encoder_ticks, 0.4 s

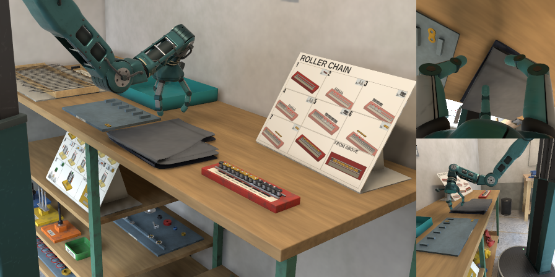R joints 15 34 80 40 -102 113, 566 -55 69, -1 0 -100, -42 -91 0, 80, tips 0 -48 152, 42 24 153, -42 24 153. Torso joints 695. Base. Camera -835 -966 551, 83 45 -33, 49 -87 3
2215,2434,2958,2507,884,3335,80,0,-48,152,42,24,153,-42,24,153,695,0,0,2048

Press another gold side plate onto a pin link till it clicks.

2097,2463,2879,2528,936,3387,80,0,-48,153,42,25,153,-41,24,152,695,0,0,2048
